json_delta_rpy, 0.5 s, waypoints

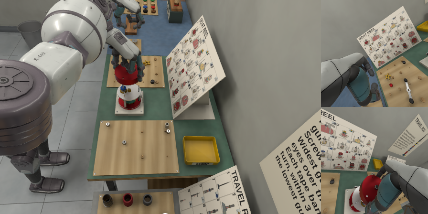R 605 -6 192, 0 -1 -100, 81 -58 1, 63, tips 20 1 153, 21 114 155, 9 56 78. L 606 304 187, 0 0 -100, -100 0 0, 13, tips 24 -35 134, 26 -81 135, 9 -54 93. Base. Camera 643 -603 728, 11 62 -78, 99 -7 8

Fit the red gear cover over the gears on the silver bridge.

{"right": {"position": {"x": -0.5, "y": 0.1, "z": -8.3}, "rotation": {"roll": -0.4, "pitch": 0.6, "yaw": -1.3}, "grip": 0.40, "thumb": {"thumb_x": 2.0, "thumb_y": 24.0, "thumb_z": 0.0}, "index": {"index_x": 2.1, "index_y": -24.7, "index_z": 0.1}, "middle": {"middle_x": 0.0, "middle_y": 0.0, "middle_z": -0.1}}, "left": {"position": {"x": 0.1, "y": -0.3, "z": 0.7}, "thumb": {"thumb_x": -0.2, "thumb_y": 0.7, "thumb_z": -0.2}, "index": {"index_x": -0.4, "index_y": -0.6, "index_z": -0.2}, "middle": {"middle_x": 0.0, "middle_y": 0.0, "middle_z": -0.7}}, "base": {"forward": 0.0, "left": -0.1, "turn_left": 0.0}}
